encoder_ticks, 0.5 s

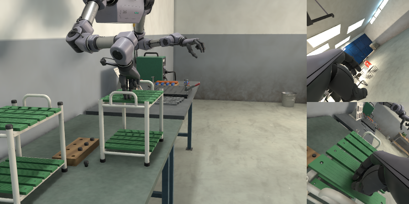R joints 8 45 84 78 -105 -106, 368 -477 291, 2 -4 -100, -30 95 -5, 4, tips 15 37 125, 21 56 126, 5 57 125, -11 40 66, -27 38 60. L joints -36 26 137 9 -22 8, 394 281 431, 63 -11 -77, -74 24 -63, 43, tips 15 -18 124, 23 -76 126, 5 -75 126, -11 -40 66, -27 -38 60. Torso joints 758. Base. Camera 1137 -1587 556, -49 85 -21, 87 50 0
2141,2562,3005,2932,849,840,4,15,37,125,21,56,126,5,57,125,-11,40,66,-27,38,60,1643,2338,3604,2149,1799,2140,43,15,-18,124,23,-76,126,5,-75,126,-11,-40,66,-27,-38,60,758,0,0,2048

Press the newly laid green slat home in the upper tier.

2150,2536,2974,2897,852,814,0,19,73,108,20,34,117,5,37,116,-11,40,63,-27,38,58,1640,2346,3603,2140,1803,2155,43,15,-18,124,23,-76,126,5,-75,126,-12,-40,65,-27,-38,59,757,0,0,2048
